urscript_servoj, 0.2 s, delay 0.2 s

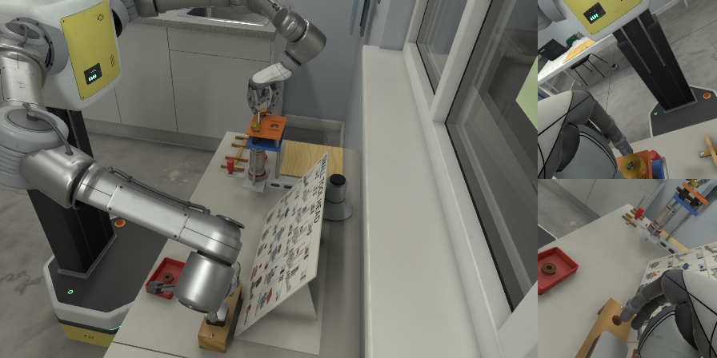R joints 67 69 -86 59 142 -73 -102, 619 -499 122, 0 0 -100, -2 100 0, 58, tips 13 14 134, 25 88 136, 7 88 135, -11 43 72. L joints 91 35 -76 78 133 -94 -97, 595 40 290, 0 0 -100, 94 35 0, 14, tips 15 -30 133, 16 -71 135, 7 -48 68, -11 -46 61. Torso joints 728. Base. Camera 779 -954 816, -12 78 -61, 98 19 5
servoj([1.1725, 1.2023, -1.4971, 1.0334, 2.4794, -1.2786, -1.7835]) # right
rq_move(112) # right
set_thumb([0.013, 0.014, 0.134]) # right
set_index([0.025, 0.088, 0.136]) # right
set_middle([0.007, 0.088, 0.135]) # right
set_ring([-0.011, 0.043, 0.072]) # right
servoj([1.5869, 0.6141, -1.3219, 1.3700, 2.3202, -1.6438, -1.6928]) # left
rq_move(221) # left
set_thumb([0.015, -0.030, 0.133]) # left
set_index([0.016, -0.071, 0.135]) # left
set_middle([0.007, -0.048, 0.068]) # left
set_ring([-0.011, -0.046, 0.061]) # left
set_torso([0.728])
set_base([0.000, 0.000, 0.0000])

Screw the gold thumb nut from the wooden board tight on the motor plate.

servoj([1.1728, 1.2039, -1.4973, 1.0360, 2.4796, -1.2780, -1.7827]) # right
rq_move(111) # right
set_thumb([0.012, 0.014, 0.134]) # right
set_index([0.025, 0.088, 0.135]) # right
set_ring([-0.011, 0.043, 0.071]) # right
servoj([1.5902, 0.7996, -1.3893, 1.6036, 2.3180, -1.1972, -1.1774]) # left
rq_move(211) # left
set_thumb([0.015, -0.028, 0.133]) # left
set_index([0.016, -0.074, 0.135]) # left
set_ring([-0.011, -0.046, 0.060]) # left
set_base([0.000, 0.000, 0.0002])
